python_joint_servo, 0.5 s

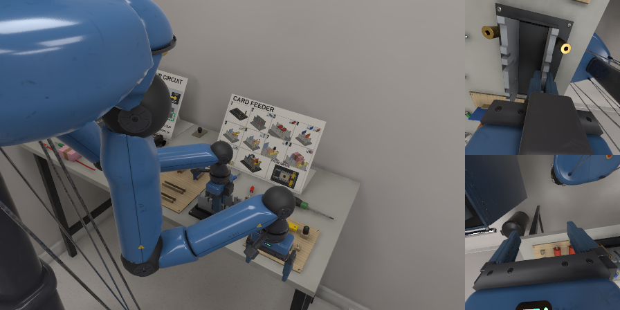R joints 46 -9 125 0 -115 -46, 274 -420 131, 0 0 -100, 0 100 0, 94. L joints -45 29 62 0 -91 -45, 452 -158 62, 0 0 -100, -100 0 0, 12. Torso joints 802. Base. Camera -264 -582 855, 73 39 -57, 50 -86 5
right.servo_j([0.810, -0.162, 2.173, -0.001, -2.009, -0.811])
right.gripper.move(0.094)
left.servo_j([-0.789, 0.512, 1.074, -0.002, -1.588, -0.784])
left.gripper.move(0.012)
torso.move(0.802)
base.move(0.000, 0.000, 0.000)

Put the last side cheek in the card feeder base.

right.servo_j([0.811, -0.162, 2.175, -0.001, -2.010, -0.811])
left.servo_j([-0.789, 0.510, 1.071, -0.003, -1.582, -0.783])
left.gripper.move(0.030)
